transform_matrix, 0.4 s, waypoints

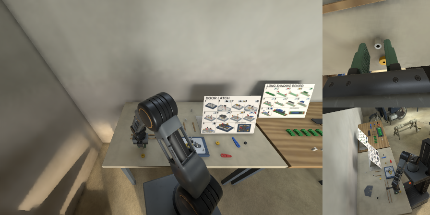R 424 175 903, 0 0 -100, -25 -97 0, 30. Base. Camera 20 145 1615, 71 -19 -68, -26 -97 0
matrix: 0.969 -0.249 0.000 0.424 -0.249 -0.969 -0.001 0.175 0.000 0.001 -1.000 0.903; gripper: 0.030
base: 0.000 0.000 0.000

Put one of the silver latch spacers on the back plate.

matrix: 0.968 -0.249 0.000 0.422 -0.249 -0.968 0.002 0.171 0.000 -0.002 -1.000 0.879
